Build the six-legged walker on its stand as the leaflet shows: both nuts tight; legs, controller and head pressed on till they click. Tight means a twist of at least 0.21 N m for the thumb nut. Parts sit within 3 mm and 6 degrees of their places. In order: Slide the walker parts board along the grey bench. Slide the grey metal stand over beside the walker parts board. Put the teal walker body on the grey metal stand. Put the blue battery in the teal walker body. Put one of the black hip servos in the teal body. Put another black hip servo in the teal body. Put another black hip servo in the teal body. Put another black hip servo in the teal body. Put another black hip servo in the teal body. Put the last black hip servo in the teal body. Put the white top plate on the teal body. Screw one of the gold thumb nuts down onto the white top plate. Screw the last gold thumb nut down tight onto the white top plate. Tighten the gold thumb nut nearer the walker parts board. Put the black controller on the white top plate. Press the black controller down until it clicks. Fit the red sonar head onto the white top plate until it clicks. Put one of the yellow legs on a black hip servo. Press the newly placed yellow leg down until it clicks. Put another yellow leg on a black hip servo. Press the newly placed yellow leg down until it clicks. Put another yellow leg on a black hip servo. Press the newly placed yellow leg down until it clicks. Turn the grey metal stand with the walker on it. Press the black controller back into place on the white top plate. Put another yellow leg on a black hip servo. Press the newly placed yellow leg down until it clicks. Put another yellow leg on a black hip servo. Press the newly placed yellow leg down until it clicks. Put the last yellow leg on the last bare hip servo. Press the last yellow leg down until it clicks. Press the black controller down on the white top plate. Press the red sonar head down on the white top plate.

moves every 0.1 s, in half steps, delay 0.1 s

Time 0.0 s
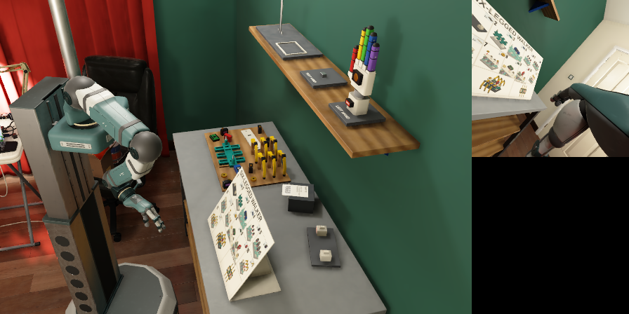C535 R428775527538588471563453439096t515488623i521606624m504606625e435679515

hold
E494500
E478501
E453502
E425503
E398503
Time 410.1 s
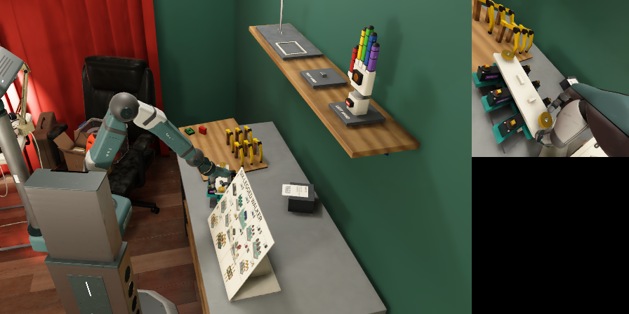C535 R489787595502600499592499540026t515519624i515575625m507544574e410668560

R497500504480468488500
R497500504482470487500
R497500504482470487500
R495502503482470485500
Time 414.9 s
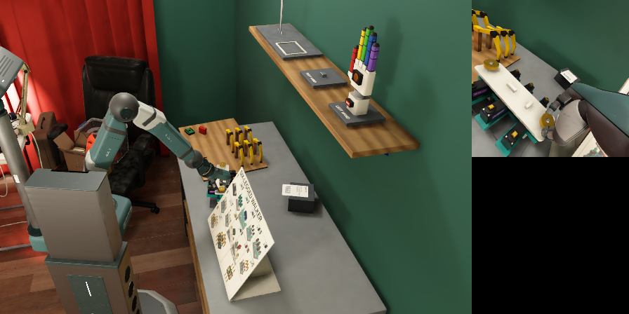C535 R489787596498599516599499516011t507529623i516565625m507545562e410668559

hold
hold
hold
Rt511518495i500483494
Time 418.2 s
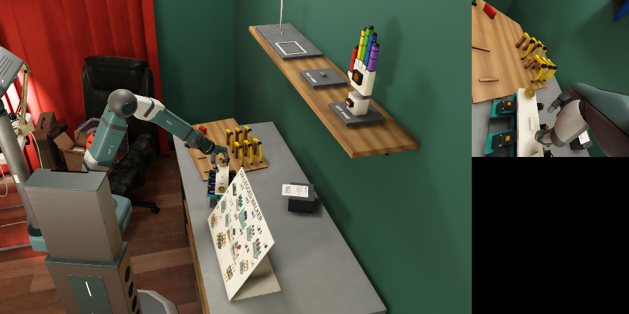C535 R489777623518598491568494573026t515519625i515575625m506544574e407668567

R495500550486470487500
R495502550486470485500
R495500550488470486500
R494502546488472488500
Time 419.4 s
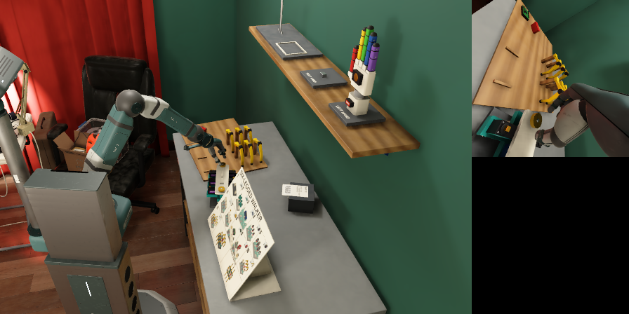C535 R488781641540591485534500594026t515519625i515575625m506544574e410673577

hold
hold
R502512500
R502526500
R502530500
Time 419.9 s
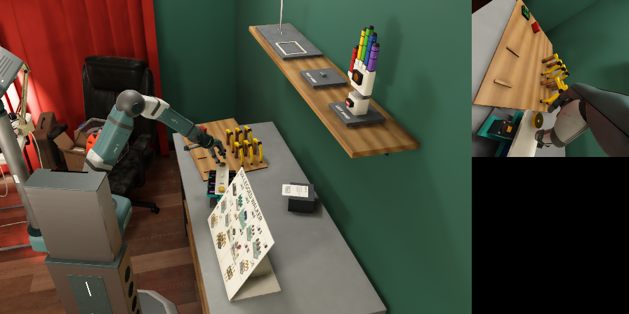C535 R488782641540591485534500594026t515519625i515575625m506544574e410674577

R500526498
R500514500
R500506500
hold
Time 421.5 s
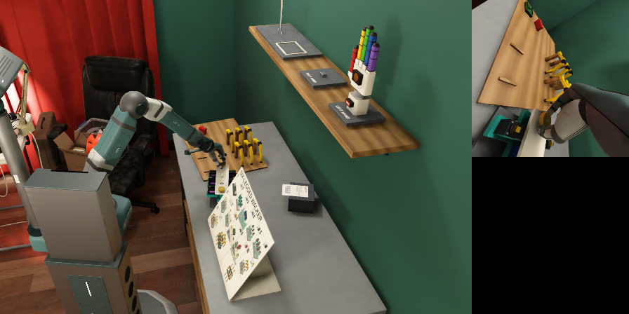C535 R488787641540591485535500594012t515528624i515566625m506544571e413676579

R502498500505510509500m500500497
R504498501506514511500m500500497
R504498501508518514500
R504498501507520516500t504534485m500500497
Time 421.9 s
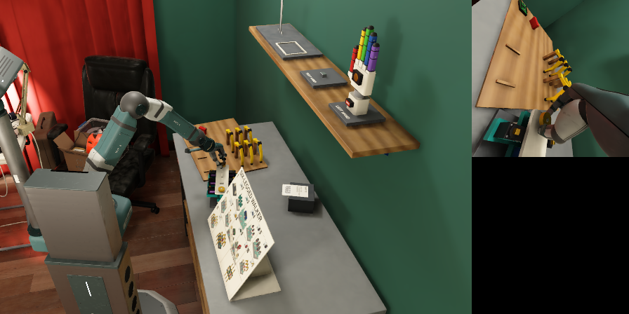C535 R488787641534593485540500591011t515529624i516566625m506544568e413676579

R504498501507520516500
R504498499510520514500t506534485m500500497
R504498499510522514500
R504498499510522514500
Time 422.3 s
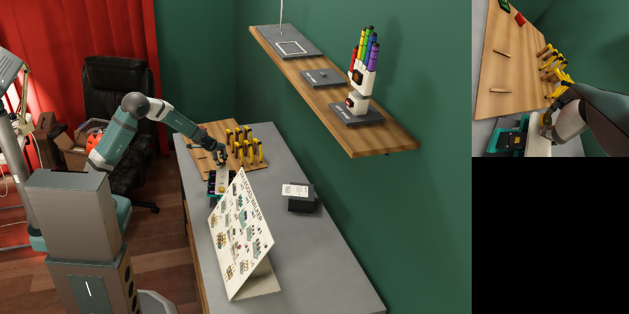C535 R488787641521597487554499584011t511528624i516565625m506544565e414677579

R505498497510522514500t510535485m500501499
R505498495510522512500
R505498495510522512500
R505498495510522512500t513535485
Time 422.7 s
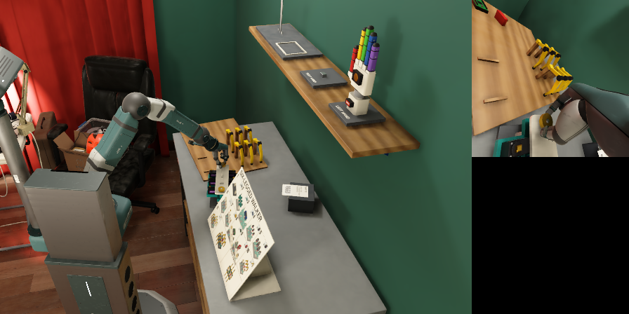C535 R488787641510599492566499575011t509528624i517565625m506545563e415677579

R505498495512524512500
R505498495512524510500t515535485
R505498493512522510500
R505500493512522510500t517535485
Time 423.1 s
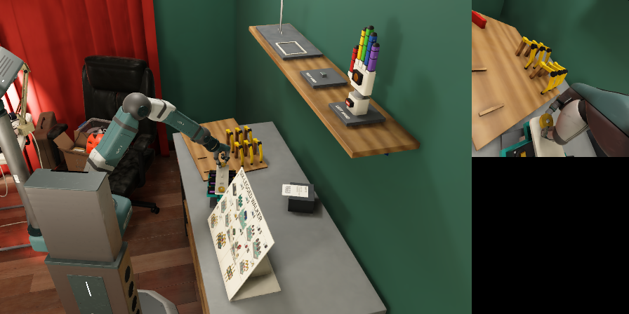C535 R489787641501600500578499563011t508529624i517564625m506545563e415677578

R503500492513524508500
R503500492513522508500
R503500492513520508500t518535484
R503500492509518506500
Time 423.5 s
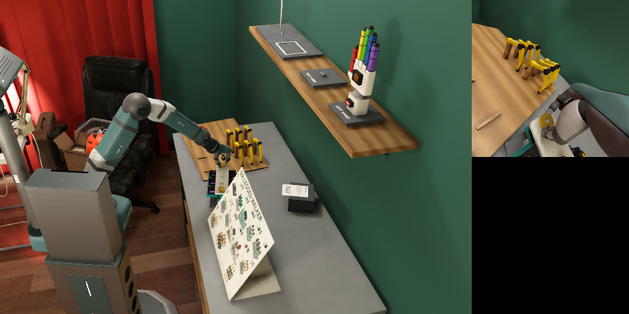C535 R489787641495599510587499550011t507529624i517565625m506545563e415677578

R503500494507514505500t520535484
hold
R503500494502504500500
hold
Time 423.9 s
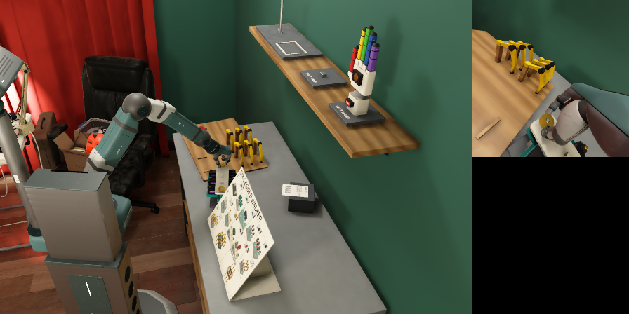C535 R489787641493599515591500542011t508529623i517565625m506545563e415677577

Rt521535484
Rt515528490i502475490
Rt506510498i500491498
Rt500499500i500501500
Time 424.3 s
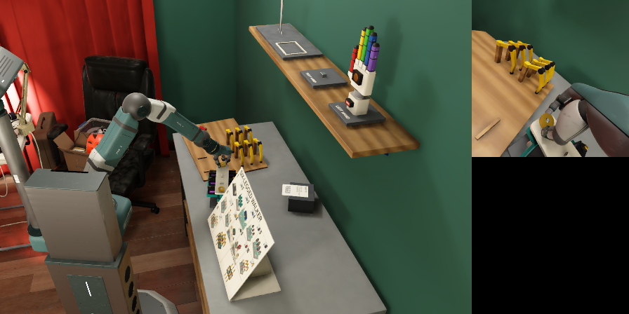C535 R489787641493599516591499542011t508529623i517565625m506545563e415677577

Rt500497500i500503500
Rt501495500i501504500
Rt505490500i499509500m500499505
Rt506492501i498508500m500498507
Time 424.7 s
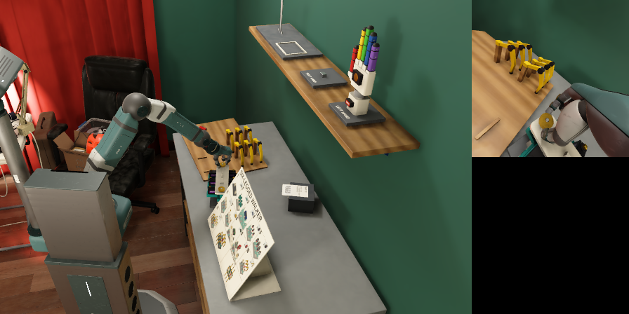C535 R489787641493598516591499541016t507526623i518569626m506545563e415677577

Rt506496501i498503500m500498508
Rm500500506
Rt502501500i499498500m500501504
hold
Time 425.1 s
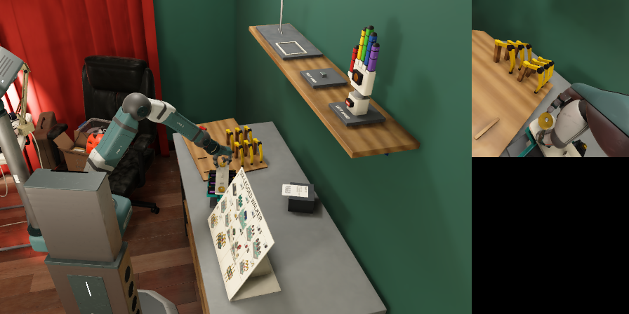C535 R489787640493598516591500541025t514519624i516575626m506543572e415677577

Rt501501500
Rm500500501
R500496500
R500486500
R500476500t500494500i500506500
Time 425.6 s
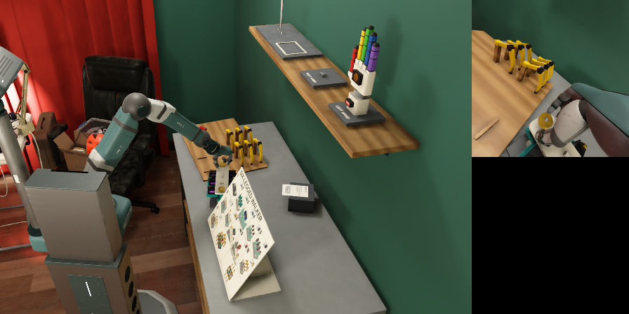C535 R489786640493598516591500541024t515520624i515574626m506544574e415677577

R500468500t500493500i500507500
R500464500
R500468500
R500476500
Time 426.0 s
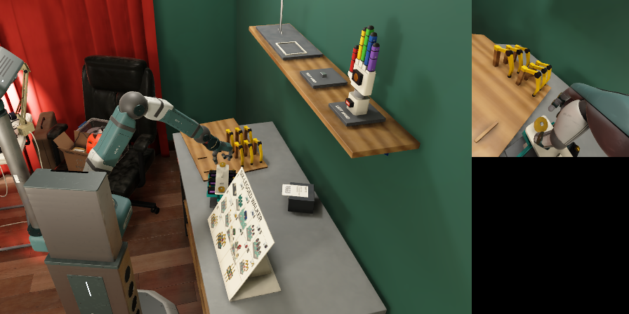C535 R489780640493598516591499541033t515514624i515580626m506544574e413674575

R500486502
hold
hold
hold
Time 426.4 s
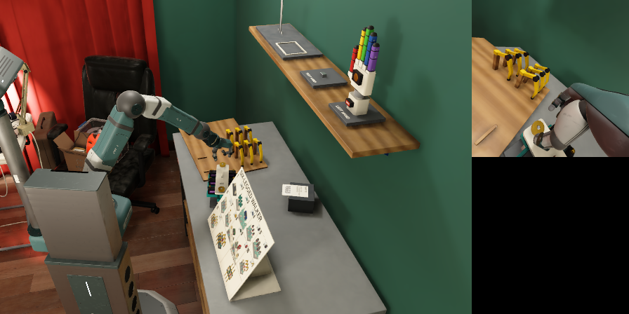C535 R489777640493598516591499541034t515513624i515581626m506544574e411673574

B501500503
B505500513
B512500526
B518501540
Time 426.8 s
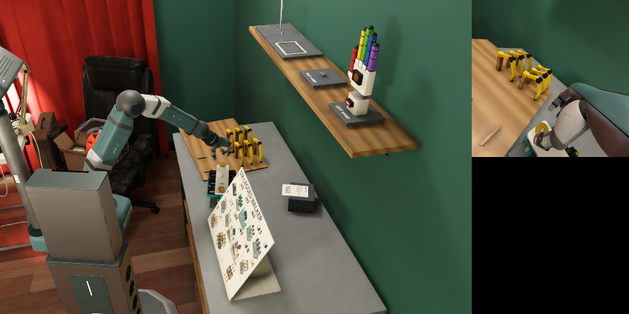C535 R486777644493598516590499543034t515513624i515581626m506544574e411673576

R497502503 B523501552
B526501561
B530502568
B532502574
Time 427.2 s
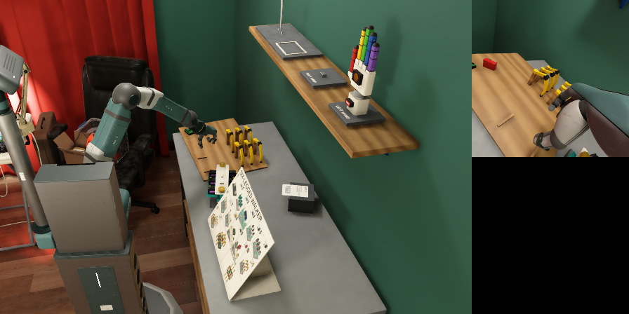C535 R466777672490598515582500557034t515513624i515581626m506544574e404673590

B533502575
B533502574
B532502572
B529502566
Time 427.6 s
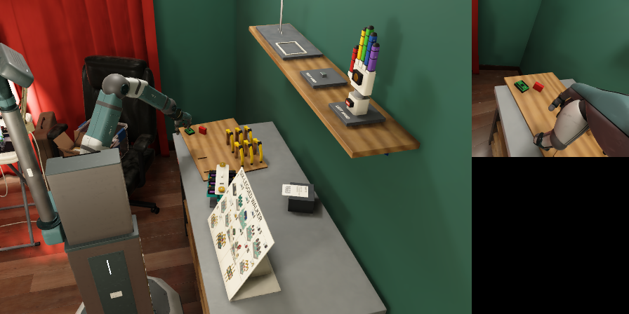C535 R432777704487598512567500574034t515513624i515581626m506544574e389673610

B526502557
R501498498500500500500 B521501546
B515501534
B509501522
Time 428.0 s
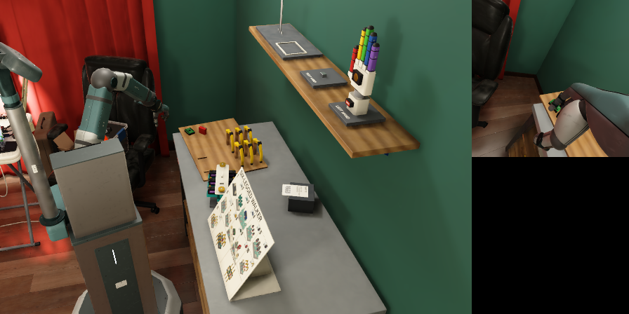C535 R404777722486599510555500584034t515513624i515581626m506544574e375673623

hold
R501500499
hold
hold
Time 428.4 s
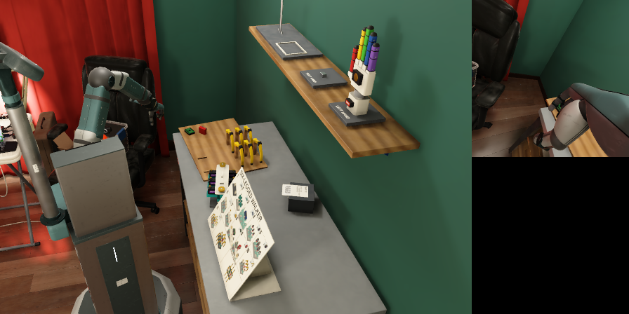C535 R399777723485598509552500585034t515513624i515581626m506544574e372673625

hold
hold
R503500500 B500500500
R514506508501504501500
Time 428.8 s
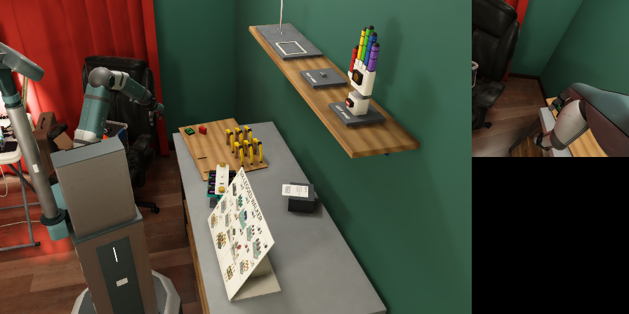C535 R399777723485598509552500585034t515513624i515581626m506544574e372673625

R527514518503510503500
R543520528504514504500
R556526532506516506500
R568530539507520507500
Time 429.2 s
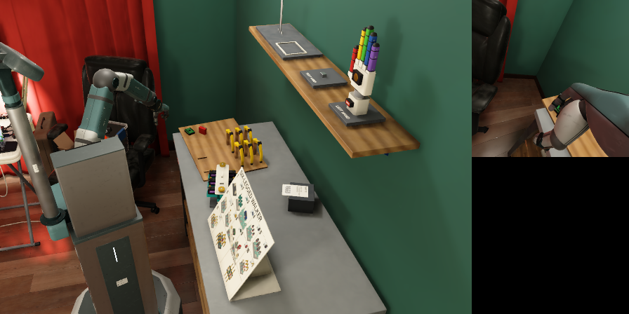C535 R406780728484598513559499581034t515513624i515581626m506544574e375676629

R576534543507522507500
R578536546509522508500
R580536547509522508500
R581534546509522508500
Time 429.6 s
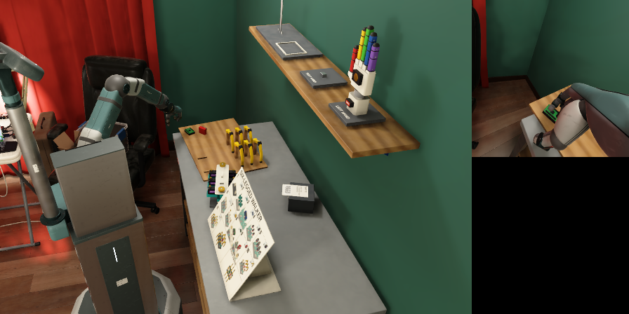C535 R421787738480596520571500571034t515513624i515581626m506544574e382686637

R578534543510520507500
R568532536509518506500
R553528529507514504500
R534528517
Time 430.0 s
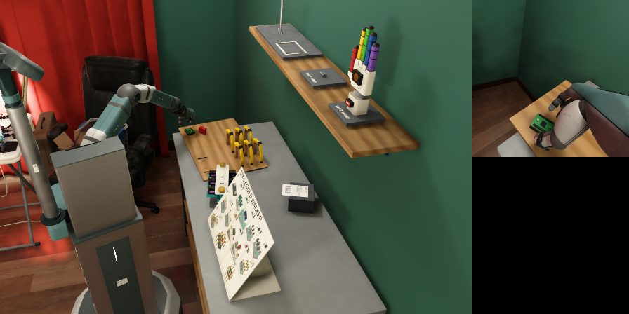C535 R436794747478594528580501560034t515513624i515581626m506544574e390700644

R516528507503504500500
R504518501
hold
hold
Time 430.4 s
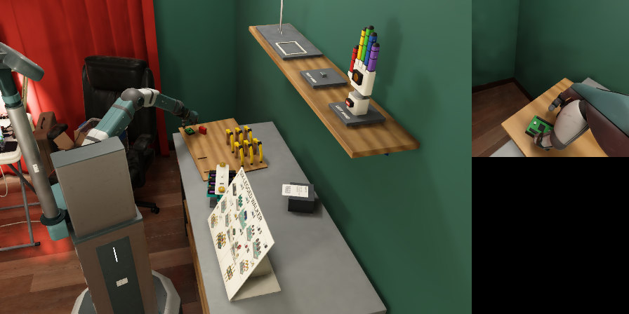C535 R439799749478593530582500558034t515513624i515581626m506544574e393706647

hold
hold
R499512499
R497524500501502501500
R497530500
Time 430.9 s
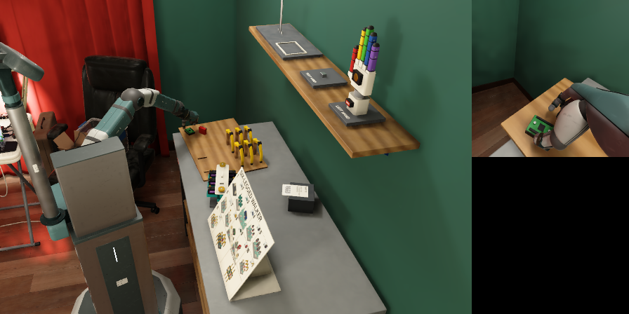C535 R439800749479593530582500558034t515513624i515581626m506544574e393706647

R500530500503502500500
R500526500
R500522500
R500514500
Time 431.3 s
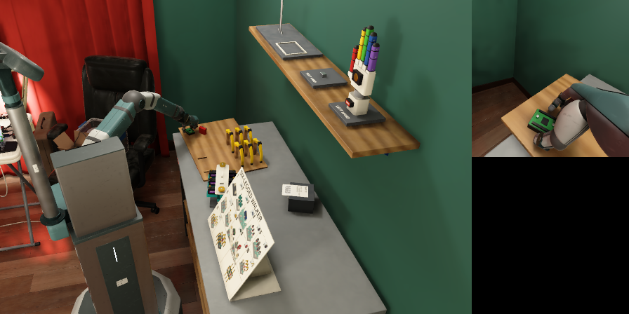C535 R439806749478592532582500557034t515513624i515581626m506544574e394710648

hold
hold
Rt500507500i500495500
hold
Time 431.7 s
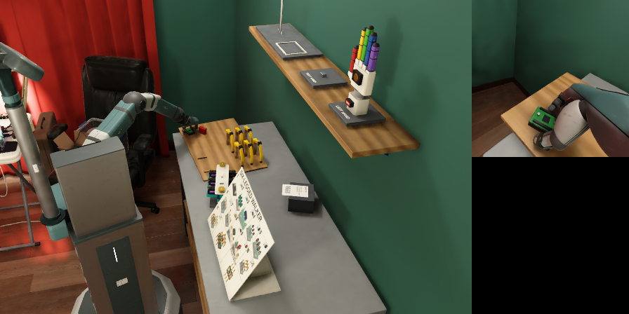C535 R439808749478592532582500557034t515513624i515581626m506544574e394711649

Ri500495500
Rt500504500i500494500
Rt500504500i500494500
Ri500494500
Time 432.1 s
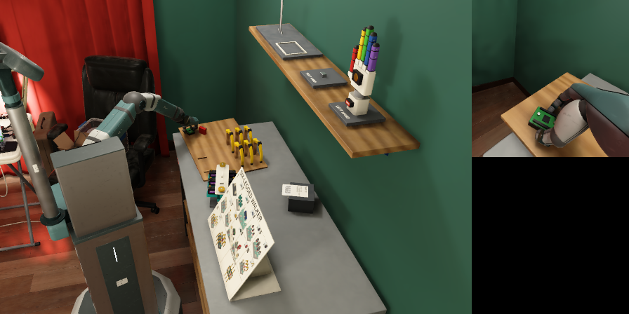C535 R439808749478592532582500557024t515520624i515574626m506544574e394711649

Rt500501500i500497500
Rt501506499i501493499m500500498
Rt501511497i502488497m500500497
Rt501513497i502487497m500500497
Rt501515497i501486497m500500497
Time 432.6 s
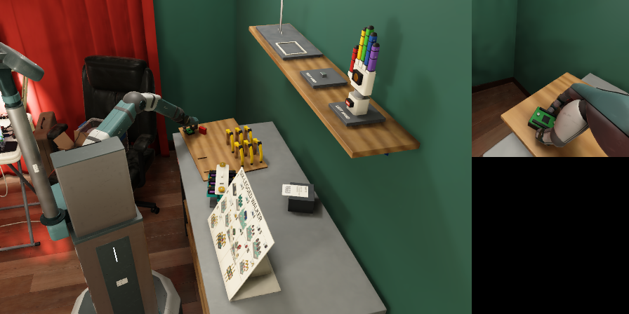C535 R439808749478592532582500557022t515521624i516571626m506544572e394711649

Rm500500497
Rm500500497
Rm500500497
hold
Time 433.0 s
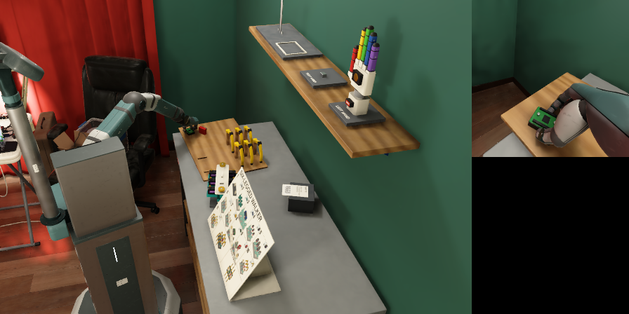C535 R439808749478592532582500557021t515522624i515571626m506544568e394711649

Rt500512498i501488497m500500497
R499498501496496499500t500509499i501490498m500500497
R499498501493492496500t500507499i501492499m500500497
R499500501490488493500t500506499i501494499m500501499
R499500501490484490500t501505499i501495499m500501501
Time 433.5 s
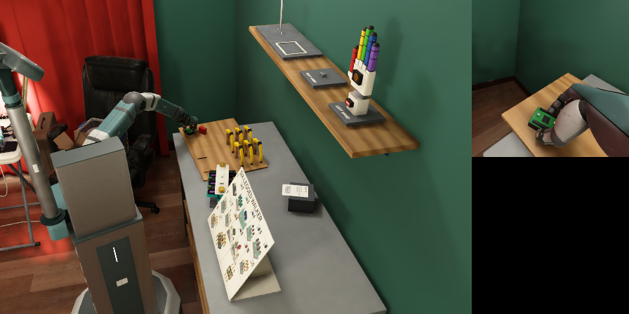C535 R439808749479593529581500559022t515521624i515571625m506544564e394711649

R499500504489480489500i500496499m500500502
R497500503486480489500t500504499m500499503
R499500501489480489500m500499503
R499500501490484490500i501496500m500500503
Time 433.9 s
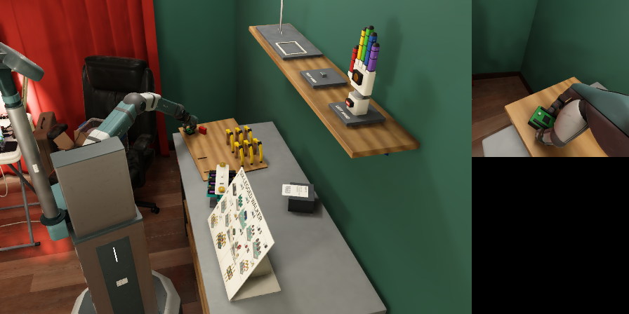C535 R439808749483597518572500570022t515521624i515572625m506544566e394713650

R499500501493488493500t500503500i501497500
R499500501494490494500m500500502
hold
hold
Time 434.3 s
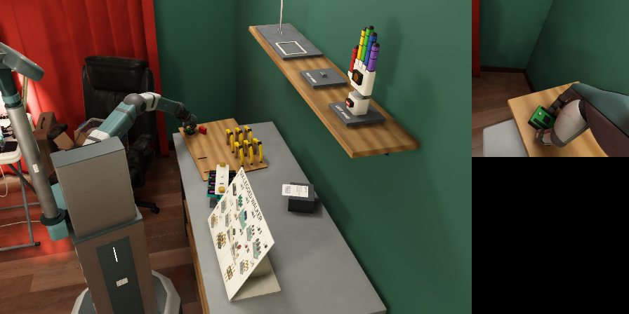C535 R439808749487599511564500577023t515520624i515572626m506544569e394714650

Rt500505499i501495499m500500501
R500500500t500509498i501491498
R500492500t500514497i501487497m500500498
R500480500t500515497i501486497m500500497
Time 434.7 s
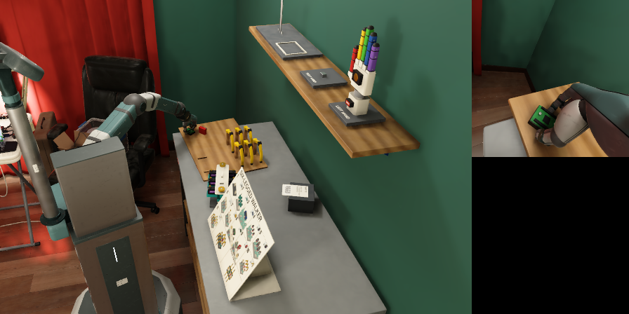C535 R439808749488599510564500577022t515521624i515571625m506543570e394714650

R500462500t501514497m500500497
R500448500m500500497
R500432500m500500497
R501418499
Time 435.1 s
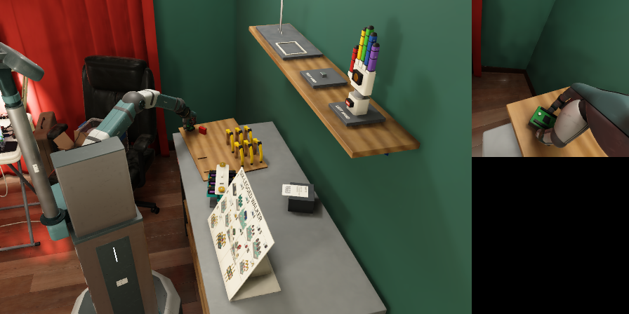C535 R439801749488599510564500577021t514521624i515571625m506544567e393710649

R504410490i502486497m500501498
R508414477500504500500
R519436449501508501500
R530464420500512500500
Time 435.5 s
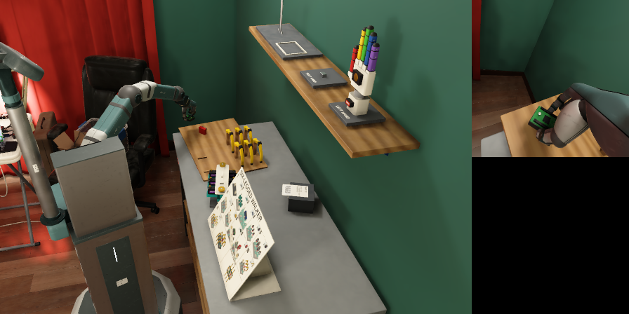C535 R440783747488599511565500576021t515522624i515571625m506544564e391700644

R537486405500514500500
R541496400500514500500
R541500400499516501500
R540500399499516501500
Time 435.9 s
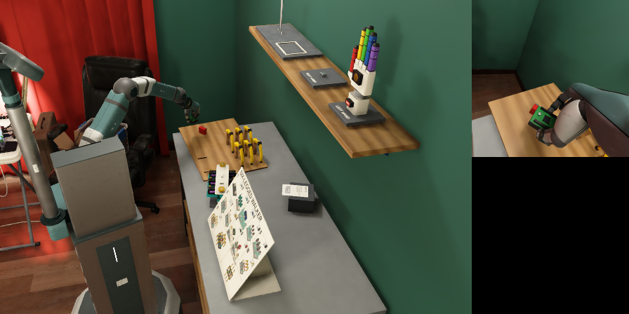C535 R447778728489599513572499570021t515522624i515571625m506545564e391687633

R541500398500518500500
R542500399500518500500
R542500399500518500500
R542500399500518500500
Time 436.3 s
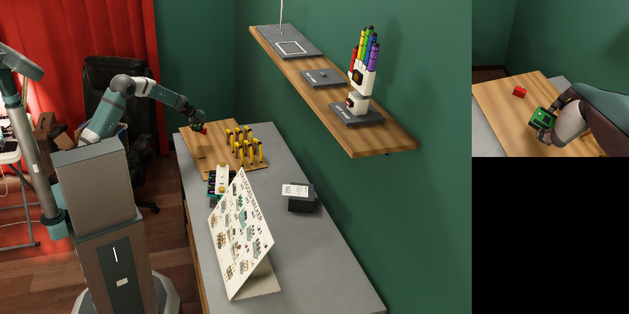C535 R455778707490598515580499560021t515522624i515571625m506545564e392679622

R541500398499520501500
R541500398499520501500
R541500398500520500500
R541500398500520500500
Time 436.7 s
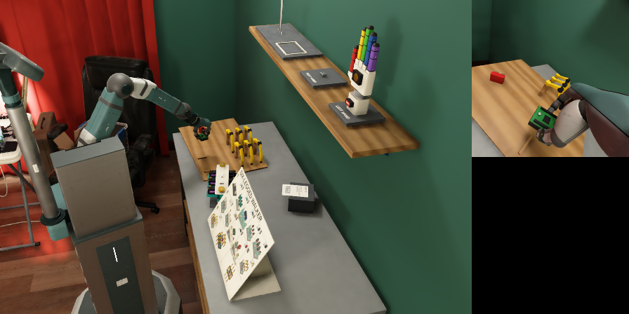C535 R464778685492598517588499548021t515522624i515571625m506545564e393673612

R542500396500522500500
R544500398500522500500
R542500396500522500500
R542498396500522500500
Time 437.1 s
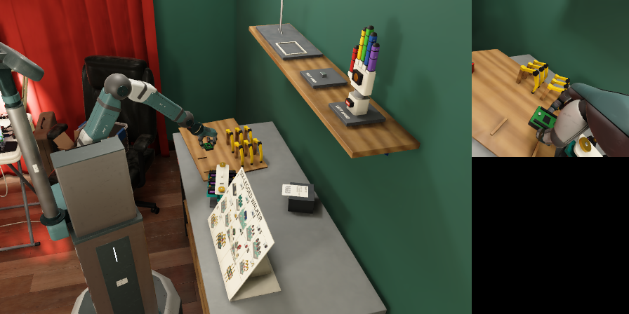C535 R472778664494598519594499533021t515522624i515571625m506545564e393670604

R541500395500522500500
R541500395500522500500
R541500398500524500500
R540500399500522500500
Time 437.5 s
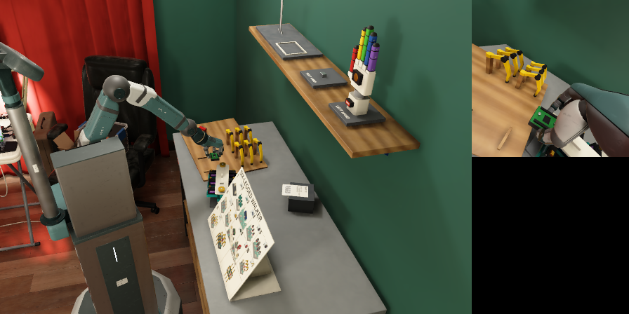C535 R480778643498598520599499517021t515522624i515571625m506545564e394669597

R536500409500520500500
R530504423500516500500
R521516450500510500500
R510524476
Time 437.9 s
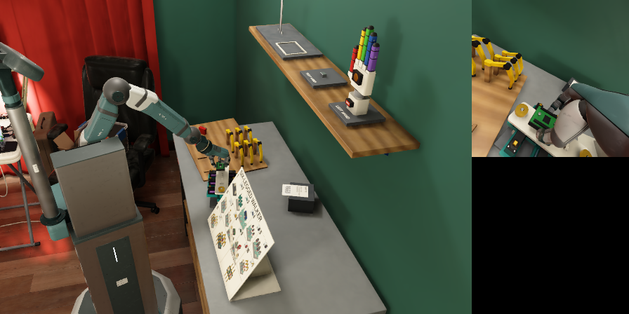C535 R488778625501598521600499502021t515522624i515571625m506545564e396669591

R504518490
R501508496499500499500
hold
hold
